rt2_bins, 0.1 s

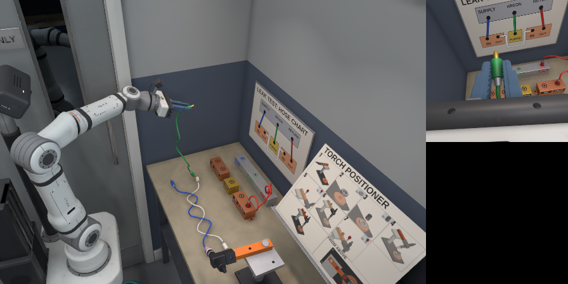R 506 238 1282, 93 8 -36, 6 -100 -7, 14. Camera 260 -825 1975, 25 74 -62, 95 -30 4

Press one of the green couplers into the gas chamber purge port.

0 122 140 142 127 124 138 255
